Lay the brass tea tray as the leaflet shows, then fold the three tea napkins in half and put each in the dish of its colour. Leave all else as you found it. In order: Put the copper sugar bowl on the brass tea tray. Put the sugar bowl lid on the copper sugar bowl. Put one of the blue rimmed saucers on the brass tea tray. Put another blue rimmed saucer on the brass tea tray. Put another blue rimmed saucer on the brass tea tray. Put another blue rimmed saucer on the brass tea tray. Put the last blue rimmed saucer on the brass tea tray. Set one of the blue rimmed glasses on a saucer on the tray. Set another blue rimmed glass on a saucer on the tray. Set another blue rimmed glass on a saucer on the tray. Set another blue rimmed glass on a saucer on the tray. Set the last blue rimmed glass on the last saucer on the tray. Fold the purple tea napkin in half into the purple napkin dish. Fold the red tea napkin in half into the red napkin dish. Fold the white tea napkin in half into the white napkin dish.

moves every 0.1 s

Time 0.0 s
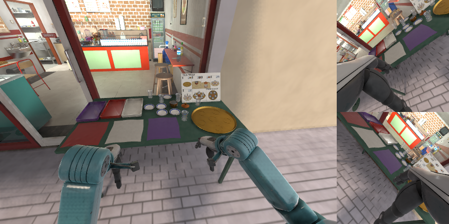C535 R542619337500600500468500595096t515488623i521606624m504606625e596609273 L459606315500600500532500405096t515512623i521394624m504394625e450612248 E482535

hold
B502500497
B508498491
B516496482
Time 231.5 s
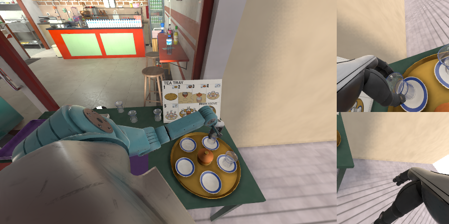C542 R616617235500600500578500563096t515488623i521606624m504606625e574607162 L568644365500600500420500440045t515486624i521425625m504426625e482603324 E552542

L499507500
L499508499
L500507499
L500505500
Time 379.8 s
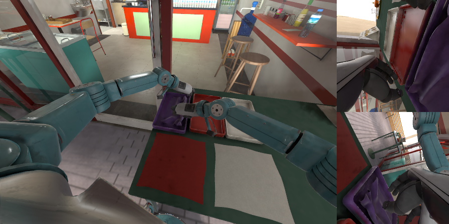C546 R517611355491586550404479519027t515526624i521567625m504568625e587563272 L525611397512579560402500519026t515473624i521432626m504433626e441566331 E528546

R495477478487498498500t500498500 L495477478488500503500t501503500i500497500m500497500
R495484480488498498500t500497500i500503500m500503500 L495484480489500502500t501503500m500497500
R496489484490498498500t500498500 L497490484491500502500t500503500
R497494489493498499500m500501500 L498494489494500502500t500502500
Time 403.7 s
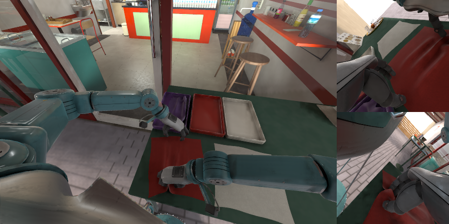C546 R506632286495600501402495520024t516527624i521566625m504567625e599561266 L510626334500600500402500519054t515488624i521419626m504419625e418568324 E528546

R498501501i500496500m500496500
R497501501i500496500m500495500
R497501501t500509498i500496498m500498499
R497502501t499504500i500498500m500499500
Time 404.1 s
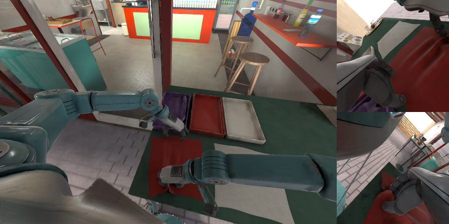C546 R505632286495600501402495520019t516528624i521561625m504562625e598561267 L510626334500600500402500519054t515488624i521419626m504419625e418568324 E528546

R497502501t499510499i500496500m500496500
R497501500t500499500i500498501
R497502501i500496500m500496500
Rt500508498i500497499m500499499
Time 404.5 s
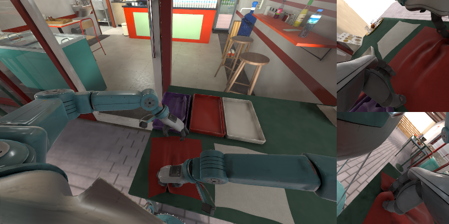C546 R504632287495600501402495520017t515526625i521558625m504558625e597562267 L510626334500600500402500519054t515488624i521419626m504419625e418568324 E528546

Rt502522494i499490496m500496498
Rt503533488i499484492m501493496
Rt503529488i499484493m501492497
hold
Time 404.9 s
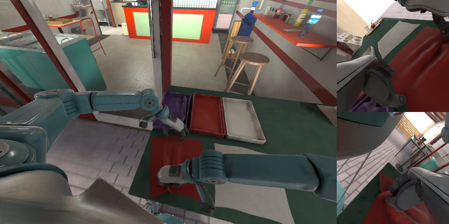C546 R504632287495600501402495520000t516541622i522555624m505556623e597562267 L510626334500600500402500519054t515488624i521419626m504419625e418568324 E528546

Ri498484493
Rt502523489i498483492m500492497
Ri498481492
Rt503523489m500491497
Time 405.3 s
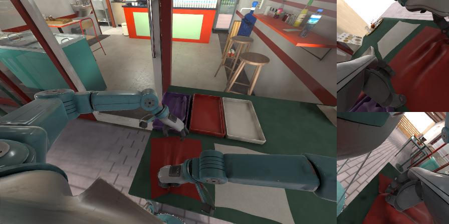C546 R504632287495600501402495520000t515542622i524552624m505554623e597562267 L510626334500600500402500519054t515488624i521419626m504419625e418568324 E528546

Rt502524489
Rt504524489i497483492m500492497
Ri499482492
Rt505525488i498481491 L500502499t500494500i500505500m500505500
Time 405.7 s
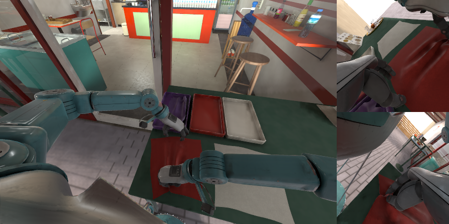C546 R504632286495600501402495520000t513542622i521552624m504553624e597562267 L510626334500600500402500519054t515488624i521419626m504419625e418568324 E528546

Rm501491496 L499506498
Rt506526488 L499510497t500494500i500505500
L500511498t500495500i500506500m500505500e501501500
L500510499t500496500i500506500
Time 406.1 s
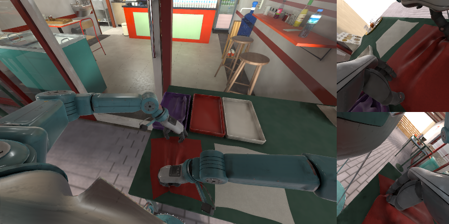C546 R504632287495600501402495520000t514542623i521552625m505553624e597562267 L510629333499600500402499519041t515481624i521426626m504425625e418569323 E528546

Rt505526487i498481491 L500509500t500496500m500505500
L500508500t500496499i500503499m500501500
L500507500t501487497i500508498m500504499
Rm500490496 L500505500t500497500i500502500m500503500
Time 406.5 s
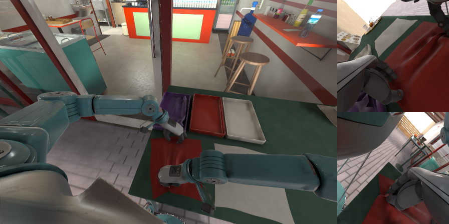C546 R504632287495600501402495520000t514542623i521552625m505553624e597562267 L510632333500600500402500519027t515473623i521433624m504429625e419570323 E528546

Rt505527487 L499502500t501494499i500505499
L497501501t500504502i500499501m500501501
Ri498481490 L496501501t500499500i500501500m500501500
L496502501t501487496i500508498m500506498
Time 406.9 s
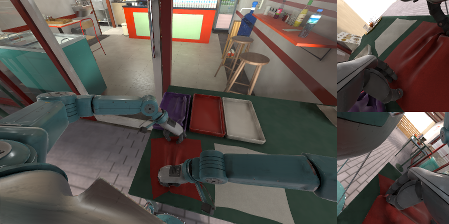C546 R504632287495600501402495520000t514542623i521552625m505553624e597562267 L509632333500600500402500520027t515473624i521434625m504429625e418570323 E528546

Ri498480490 L496502501t500499500i500501500m500502500
Lt500499501i500502501m500504500
L497501501m500503501
hold
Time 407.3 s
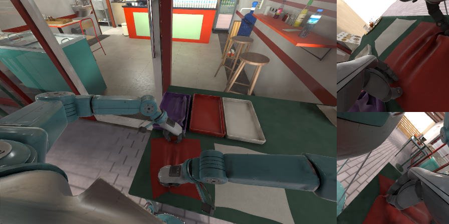C546 R504632287495600501402495520000t513542623i521551625m505552624e597562267 L508632333500600500402500520021t515470624i521436625m504432625e418569323 E528546

Rt505528486 Lm500505500
Lt500492498i500506498m500503499
Lt501482495i499513496m501506498
Lt502480493i499514495m501507497
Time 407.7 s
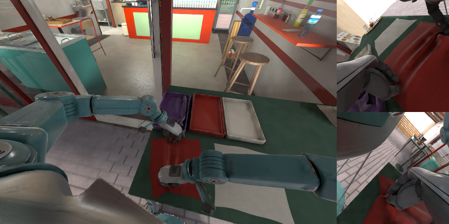C546 R504632287495600501402495520000t513542623i521551625m505552624e597562267 L508633333500600500402500520004t516459622i521445623m504436624e418569323 E528546

L498502500t500507502i500495502m500503501
Li501491503
hold
R500501500500500498500t505522490i499485493m499493497 Lt499507501i501494501
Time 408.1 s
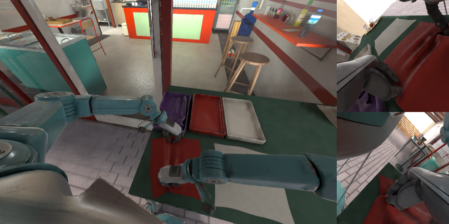C546 R504632287495600501402495520000t513542623i521551625m505552624e597562268 L508632333500600500402500520013t516467624i521440625m504438625e417569323 E528546

R500501500499500496500t503510497i500494497m499498499 Li500495501m500498501
R499501501499500494500t502494501i500508500m499508501 Lt499504500i500495501
R497500502499500494500t502496501i500505500m500503500 Lt499503501i500495501m500497501
R496500502499500494500t502490501i499509500m500509500 Li500495501
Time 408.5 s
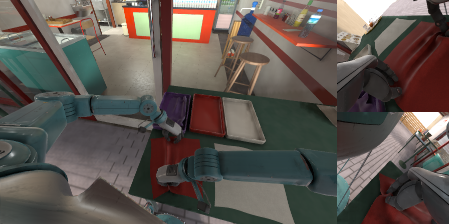C546 R503632287503600500402503520003t515538624i521556625m504557625e593560270 L508632333500600500402500519016t515469624i521438625m504438625e417569323 E528546

R496499502499500495500t501494501i500504500m500503500 Lt500503501i500495501
R496499502499500497500t500492501i500509501m500507501 Lm500497501
R496500502t500498501i500505501m500502501 Li500496501
R497500502t500493500i500507500m500507500
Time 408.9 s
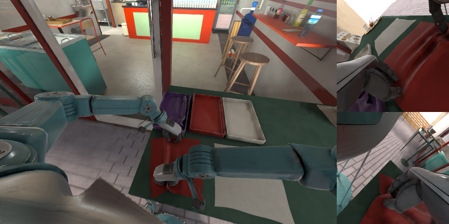C546 R502632287507600499402507520016t515531625i521563625m504562625e590559272 L508632333500600500402500519017t515469624i521436625m504437625e417569323 E528546

R497500502t500499500i500502501m500501500 Lm500497501
R496500502t500494499i500508500m500506500 Lt500504501
R496500502t500499500i500502500m500501500
R497500502t500494500i500509500m500507500 Li500497501
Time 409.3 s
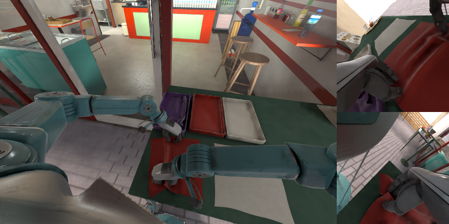C546 R501632288507600499402507519025t515527624i521568625m504567625e589559273 L508632333500600500402500519018t515469624i521436625m504437625e417569323 E528546

R497500502t500499500i500504500m500502500
R497500502t500493500i500510500m500507500
R497500502t500490500i500514500m500509500
R498497501i500514500m500509500 Lt499504501
